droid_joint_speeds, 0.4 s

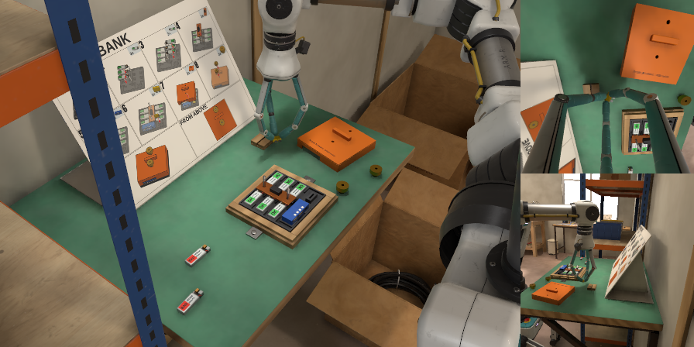R joints 132 66 -116 93 -75 91 62, 552 -356 893, -1 6 -100, -79 61 4, 9, tips 0 -8 197, 12 4 198, -12 4 198. Torso joints 202. Camera 94 429 1582, 40 -63 -66, -85 -53 -1

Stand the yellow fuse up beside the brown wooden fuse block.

[0.08, 0.18, 0.06, 0.41, -0.38, -0.19, 0.03, 1.00, 0.000, 0.000, 0.000, 0.000, 0.000, 0.000, 0.000, 0.000, 0.000, 0.000]
